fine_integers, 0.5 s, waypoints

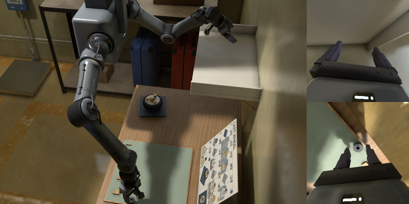R 255 -613 46, 0 0 -100, -52 -85 0, 47. L 662 243 462, 59 38 -71, -22 92 31, 94. Base. Camera 529 -1406 1459, -14 71 -69, 98 18 -2
25527,-61305,4566,-30216,8514,58,4715,66232,24332,46207,-1322,24129,4895,9400,0,0,0

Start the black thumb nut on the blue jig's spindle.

25463,-61338,2630,-30226,8529,31,4715,66249,24349,46220,-1318,24129,4895,9400,-4,9,0
